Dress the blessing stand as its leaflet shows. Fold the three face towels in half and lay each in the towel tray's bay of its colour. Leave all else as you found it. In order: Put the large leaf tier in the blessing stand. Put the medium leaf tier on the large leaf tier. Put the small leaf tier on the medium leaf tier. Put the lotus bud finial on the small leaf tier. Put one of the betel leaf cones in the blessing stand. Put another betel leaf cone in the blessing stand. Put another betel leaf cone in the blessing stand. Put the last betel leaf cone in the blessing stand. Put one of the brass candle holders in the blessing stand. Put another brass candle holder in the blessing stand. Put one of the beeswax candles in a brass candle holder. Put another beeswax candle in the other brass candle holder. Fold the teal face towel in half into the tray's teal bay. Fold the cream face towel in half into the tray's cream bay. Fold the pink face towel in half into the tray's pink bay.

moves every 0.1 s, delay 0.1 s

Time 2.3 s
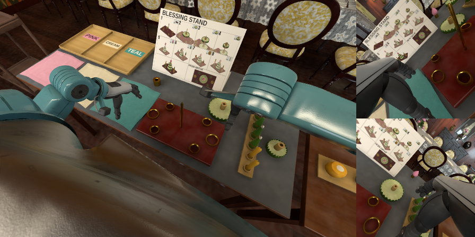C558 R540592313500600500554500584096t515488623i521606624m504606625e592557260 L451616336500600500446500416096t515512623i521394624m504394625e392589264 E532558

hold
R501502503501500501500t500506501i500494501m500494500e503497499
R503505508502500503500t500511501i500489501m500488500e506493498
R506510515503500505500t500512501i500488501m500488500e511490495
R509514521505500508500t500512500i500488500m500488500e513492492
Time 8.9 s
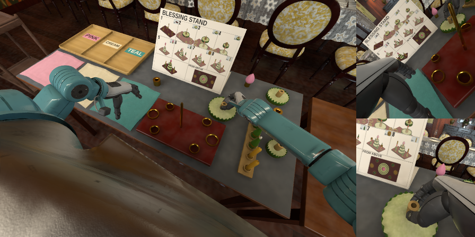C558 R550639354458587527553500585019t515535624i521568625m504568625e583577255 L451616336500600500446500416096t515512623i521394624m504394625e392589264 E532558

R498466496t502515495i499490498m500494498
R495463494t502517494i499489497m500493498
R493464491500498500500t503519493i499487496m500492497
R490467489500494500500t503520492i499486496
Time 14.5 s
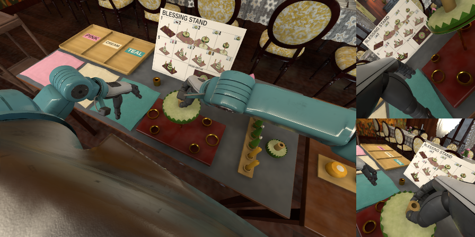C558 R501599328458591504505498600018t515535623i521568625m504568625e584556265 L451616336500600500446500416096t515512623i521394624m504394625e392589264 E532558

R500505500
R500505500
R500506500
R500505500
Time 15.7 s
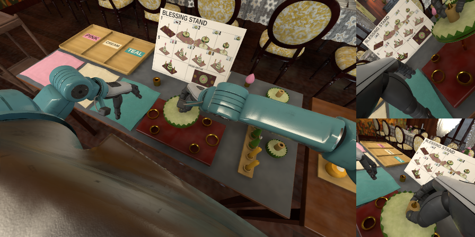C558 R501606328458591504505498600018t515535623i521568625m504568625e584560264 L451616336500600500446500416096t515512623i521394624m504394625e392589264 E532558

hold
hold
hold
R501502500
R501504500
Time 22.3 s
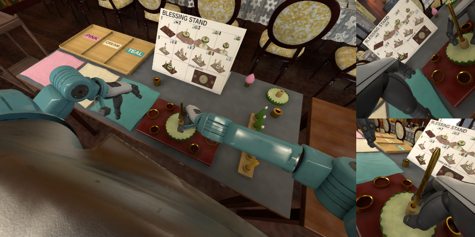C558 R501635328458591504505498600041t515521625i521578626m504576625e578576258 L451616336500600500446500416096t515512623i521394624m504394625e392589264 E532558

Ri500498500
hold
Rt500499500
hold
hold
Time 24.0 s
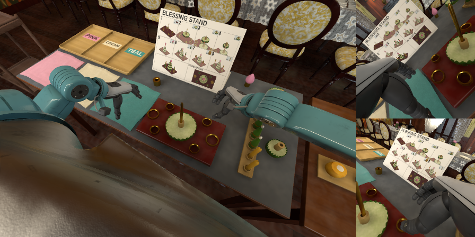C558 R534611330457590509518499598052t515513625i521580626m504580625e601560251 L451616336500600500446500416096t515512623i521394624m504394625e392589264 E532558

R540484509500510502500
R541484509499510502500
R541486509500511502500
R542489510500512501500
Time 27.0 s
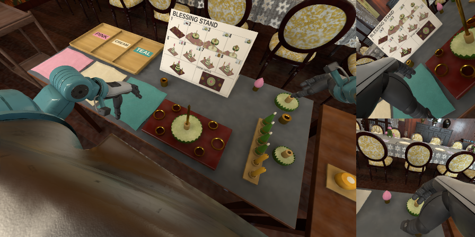C558 R605599339468587538577500564052t515513625i521580626m504580625e615552233 L451616336500600500446500416096t515512623i521394624m504394625e392589264 E532558

R517500479500504500500 B503504519
R517500477500504500500 B504504520
R517500476500504500500 B504505521
R518500475500504500500 B504505522
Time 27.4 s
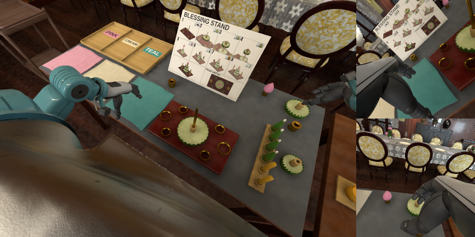C558 R612599331471587540581500559052t515513625i521580626m504580625e619552224 L451616336500600500446500416096t515512623i521394624m504394625e392589264 E532558

R518500474500504500500 B504505523
R518500472500505500500 B504505523
R518500472500505500500e505494475 B504505523
R518500472499505500500e504493475 B504505523
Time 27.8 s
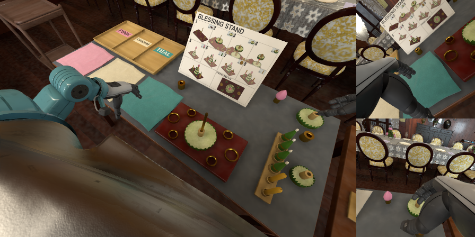C558 R620599319474587543585500553052t515513625i521580626m504580625e622551213 L451616336500600500446500416096t515512623i521394624m504394625e392589264 E532558

R517500471499505500500e503494473 B504506524
R516501470500505501500 B504506524
R515501471500504500500 B504505523
R515500472500504500500 B504505522
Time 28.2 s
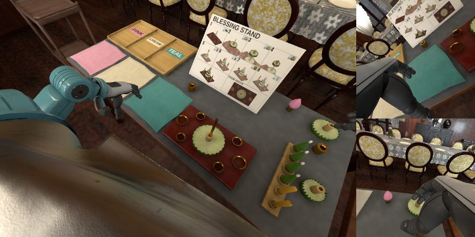C558 R627599307477587544588500547052t515513625i521580626m504580625e623548202 L451616336500600500446500416096t515512623i521394624m504394625e392589263 E532558

R515499472500504500500 B504505522
R513500473500504500500 B504505521
R511500475500504500500 B504504520
R511500476500504500500 B503504519
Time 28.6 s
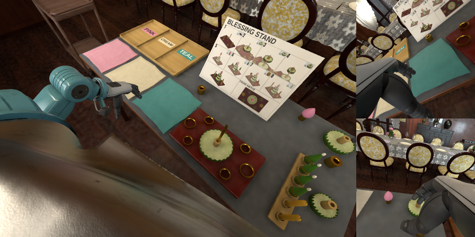C558 R633599295479587546591500542052t515513625i521580626m504580625e623546190 L451616336500600500446500416096t515512623i521394624m504394625e392589263 E532558

R510500477500504500500 B503504518
R509500478500503500500 B503504516
R507500480499503500500 B503504515
R507501482499503501500 B502503513
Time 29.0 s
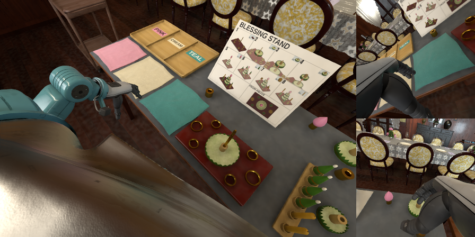C558 R638599286482587547593499537052t515513625i521580626m504580625e621544182 L451616336500600500446500416096t515512623i521394624m504394625e392589264 E532558

R506500485500502501500 B502502511
R505500487500502500500 B502502510
R504500490 B502502508
R502500493500501500500 B501501506
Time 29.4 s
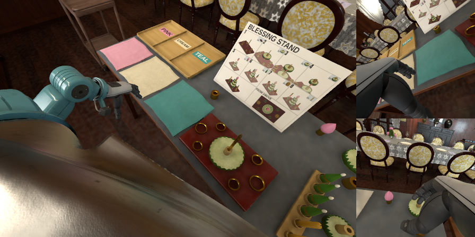C558 R640599279483587547594500533052t515513625i521580626m504580625e620542177 L451616336500600500446500416096t515512623i521394624m504394625e392589264 E532558

R502500495 B500501504
R501501496
hold
hold
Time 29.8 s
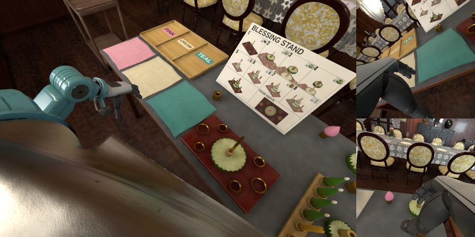C558 R641599277484587547595500532052t515513625i521580626m504580625e619542175 L451616336500600500446500416096t515512623i521394624m504394625e392589264 E532558

hold
hold
E497500
E479498
E449496
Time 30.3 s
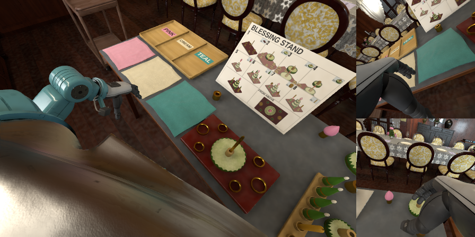C558 R641599278483587547594500533052t515513625i521580626m504580625e620542175 L450616336500600500447500415096t515512623i521394624m504394625e392589263 E532558

E416493
E392491
E384490
E395491
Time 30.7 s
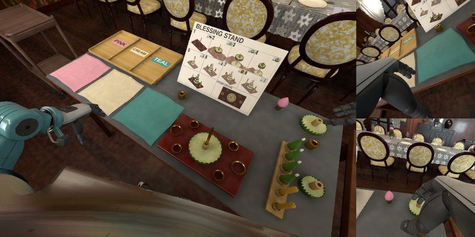C557 R616600325468587538576500564052t515513625i521580626m504580625e632542222 L417617312500600500481500402096t515512623i521394624m504394625e389589223 E511557

E423494
hold
hold
hold
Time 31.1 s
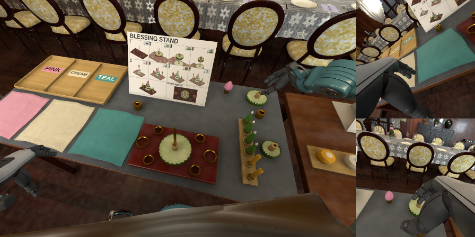C555 R580600357457587526552500585052t515513625i521580626m504580625e629543265 L396617282500600500513500401096t515512623i521394624m504394625e397590188 E493555

hold
hold
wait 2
R503503504500501500500
R506507508
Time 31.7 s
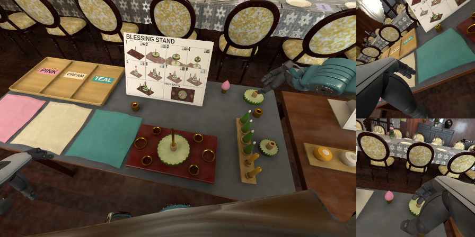C555 R579600358457587525551500586052t515513625i521580626m504580625e628543266 L395617280500600500514500401096t515512623i521394624m504394625e398590187 E492555

R509512513500502500500
R511515517500504500500
R513517520500505500500
R514519522500504500500
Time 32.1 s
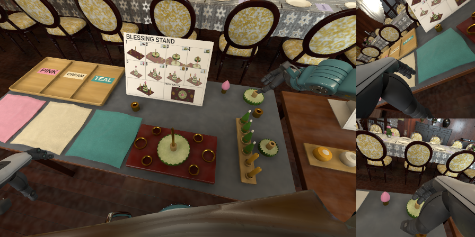C555 R582605363458587527554500584052t515513625i521580626m504580625e627545270 L395617280500600500514500401096t515512623i521394624m504394625e398590187 E492555

R515519522500504500500
R515519522501505500500
R515519522501505500500
R515519522500505499500
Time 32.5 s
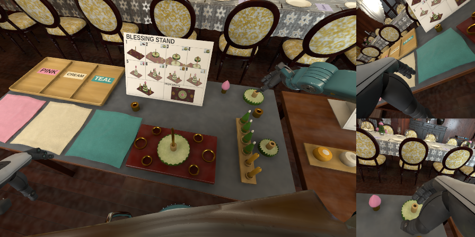C555 R589613373459587529559501581052t515513625i521580626m504580625e623549276 L395617280500600500514500401096t515512623i521394624m504394625e398590187 E492555

R515519522500505499500
R514521521501505500500
R513523519501504500500
R511526516500503500500
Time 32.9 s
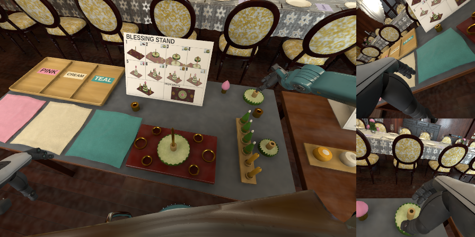C555 R595621382462587532564500576052t515513625i521580626m504580625e618554283 L395617280500600500514500401096t515512623i521394624m504394625e398590187 E492555

R508528513
R506530509
R504529506
R503525505
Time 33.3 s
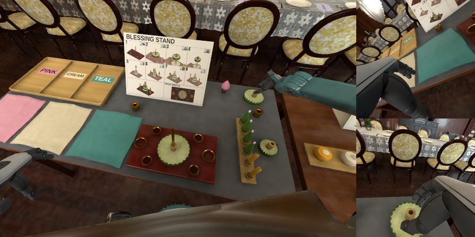C555 R599633388462587533566501575052t515513625i521580626m504580625e611560289 L395617280500600500514500401096t515512623i521394624m504394625e398590187 E492555

R502519503
R501513502
R500507501
hold
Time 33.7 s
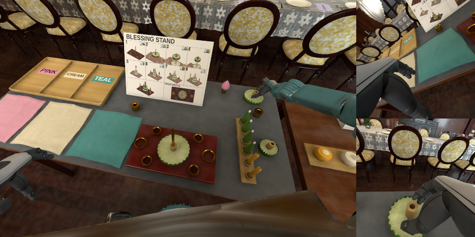C555 R599642389462586533566500575052t515513625i521580626m504580625e606565292 L395617280500600500514500401096t515512623i521394624m504394625e398590187 E492555

hold
hold
Rt500505500i500495500m500495500
hold
Rt500505500i500495500m500495500
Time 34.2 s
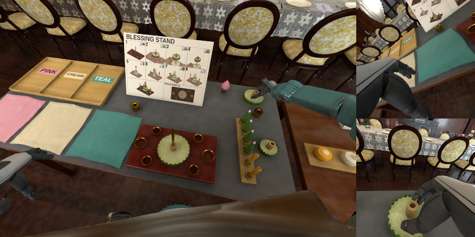C555 R599642389462587533566500575047t515516625i521578626m504578625e606566292 L395617280500600500514500401096t515512623i521394624m504394625e398590187 E492555

Rt500504500i500494500m500495500
Rt500504500i500494500m500495500
Rt500504500i500494500m500495500
Rt500505500i500494500m500495500
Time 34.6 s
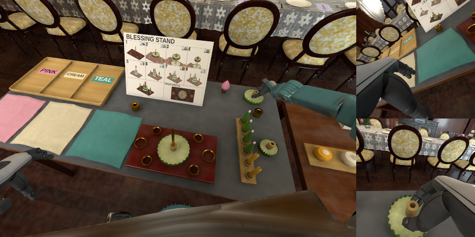C555 R599642389462587533566500575035t515521625i521570626m504572625e606566292 L395617280500600500514500401096t515512623i521394624m504394625e398590187 E492555

Rt500505500i500494500m500495500
Rt500505500i500499500m500495500
Rt500505500m500495500
Rt500505500m500495500
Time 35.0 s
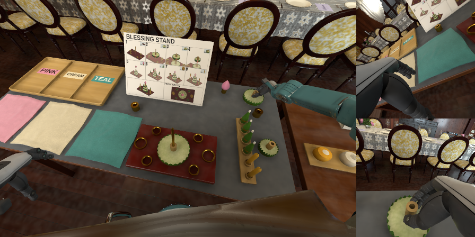C555 R599642389462587533566500575025t516526625i521567626m504565625e606566292 L395617280500600500514500401096t515512623i521394624m504394625e398590187 E492555

Rt500505500m500495500
Rt500505500m501500500
Rt500505498i500495499m501498499
Rt501514495i499489497m500495497
Rt502521492i499484495m500491496
Rt501516495i499489497m500493497
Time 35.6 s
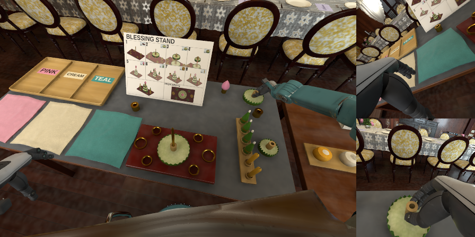C555 R599642389462587533566500575019t516531624i521565625m504563625e606566292 L395617280500600500514500401096t515512623i521394624m504394625e398590187 E492555

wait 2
R500492499
R499483498
R499472496
R497464493
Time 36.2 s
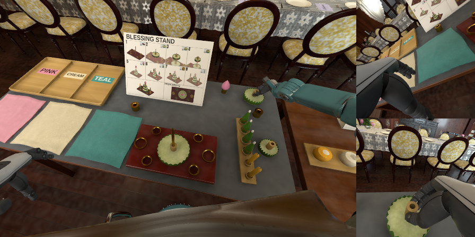C555 R599639389463587533566500575018t515531624i521565625m504563625e608564291 L395617280500600500514500401096t515512623i521394624m504394625e398590187 E492555

R493459489t502518494i500488496
R489460485500499500500t502520493i500487496m501492497e521476483
R485462481500494499500t502522492i499485495
R482466478499488499500
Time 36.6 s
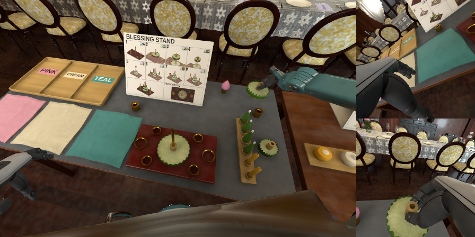C555 R596623385463587533566500575018t515531624i522565625m504563625e616555285 L395617280500600500514500401096t515512623i521394624m504394625e398590187 E492555

R479469475499487499500
R477472473499488499500m500491496
R476473472499488500500
R475474472499488500500
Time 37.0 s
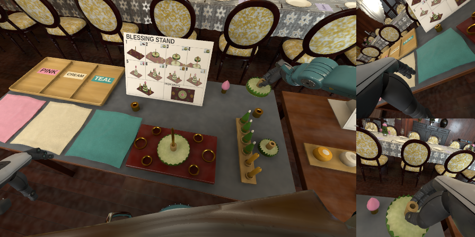C555 R588610374460588527554499584017t515531624i521565625m504563625e623548277 L395617280500600500514500401096t515512623i521394624m504394625e398590187 E492555

R473476472499489500500
R470479473499490499500
R468483474499488499500
R466486475499486500500
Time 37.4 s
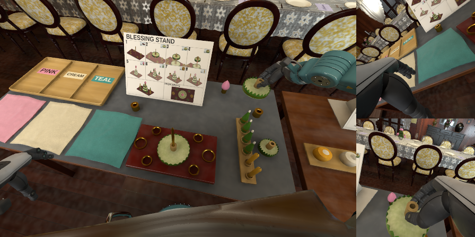C555 R577600362457588519540499592017t515531624i521565625m504562625e627543270 L395617280500600500514500401096t515512623i521394624m504394625e398590187 E492555

R464489476500486500500
R463491476500487499500
R462493476500487499500
R461493477499488500500
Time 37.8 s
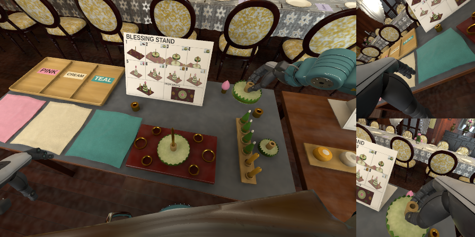C555 R562595351456589511521499598017t515531624i521565625m504562625e627542269 L395617280500600500514500401096t515512623i521394624m504394625e398590187 E492555

R461493477499488500500
R462493477500488499500
R462493476500487499500e492499515
R462493476500487500500
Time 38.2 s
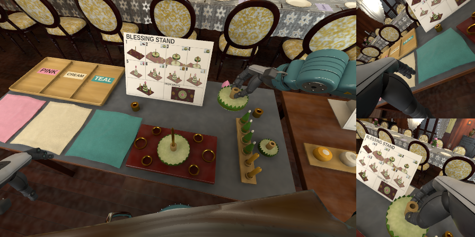C555 R545592341456590502504499600017t515531624i521565625m504562625e626544273 L395617280500600500514500401096t515512623i521394624m504394625e398590187 E492555

R462493477500488500500
R462493477499488499500
R461493477500488499500
R461493477500487499500
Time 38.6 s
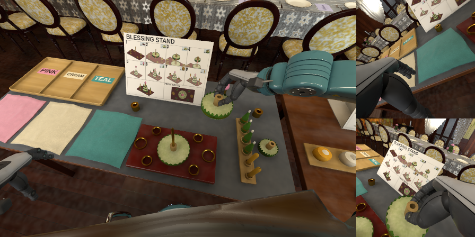C555 R529589331457590494486499599017t515531624i521565625m504562625e621544281 L395617280500600500514500401096t515512623i521394624m504394625e398590187 E492555

R464494479500486500500
R467495481500486500500
R465497481500488500500e477501525
R462499481499491500500e472502528
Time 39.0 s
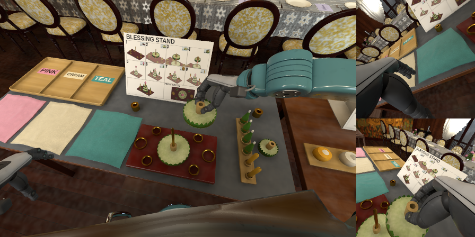C555 R514587321460591486467499594017t515531624i521565625m504562625e614546291 L395617280500600500514500401096t515512623i521394624m504394625e398590187 E492555

R462501483500493500500
R467502485500494500500
R475502489500495500500
R484501493500497500500
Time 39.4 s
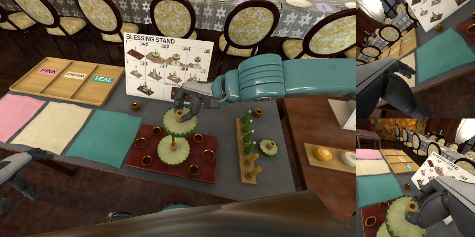C555 R499587314462591482456500590017t515531624i521565625m504562625e601548302 L395617280500600500514500401096t515512623i521394624m504394625e398590187 E492555

R492501497
hold
hold
hold
